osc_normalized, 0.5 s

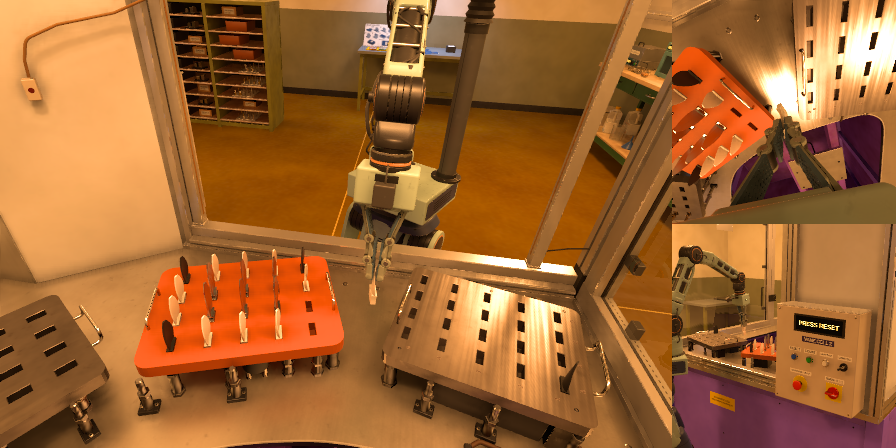R 502 264 221, 16 7 -98, -42 91 0, 4. Base. Camera 946 520 637, -66 -52 -54, -63 77 3

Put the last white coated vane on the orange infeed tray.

[0.274, -0.594, -0.130, 0.005, 0.008, 0.212, 1.00, 0.000, 0.000, 0.000]
